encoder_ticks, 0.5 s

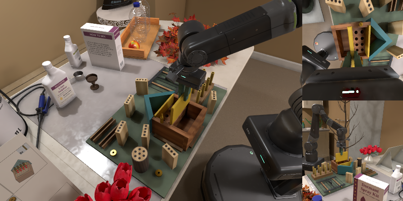R joints 5 23 94 0 63 -57, 472 -104 197, 0 0 -100, 78 -63 0, 9. Torso joints 380. Camera 610 354 671, -3 -69 -73, -100 7 -2
2109,2306,3116,2050,2770,1403,9,380

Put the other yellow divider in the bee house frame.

2110,2355,3154,2050,2683,1402,0,380
